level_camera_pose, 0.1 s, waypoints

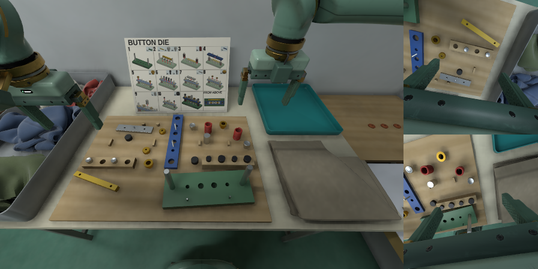R 165 266 343, 0 100 0, 100 0 -1, 110. L -307 271 260, 0 100 0, -100 0 0, 110. Base. Head 0 50. Camera 499, 0 77 64, 100 0 0
R541566336500600500600500499110 L423568315500600500400500500110 B500500500 E500500

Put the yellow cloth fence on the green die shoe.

R541568336 L423568314500600500400500507110
